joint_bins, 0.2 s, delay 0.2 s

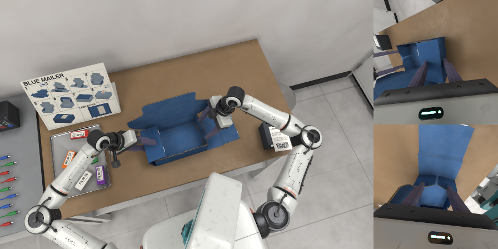R joints 85 52 -74 101 -77 85 -41, 465 -174 85, 2 37 -93, -100 0 -2, 75. L joints 88 48 -83 101 -68 68 -130, 463 82 86, 0 -57 -82, 0 82 -57, 52. Torso joints 305. Base. Camera 97 40 1181, 35 -12 -93, -31 -95 1

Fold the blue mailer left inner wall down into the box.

128 128 128 128 128 128 128 154 141 95 113 115 113 152 150 103 128 128 128 128
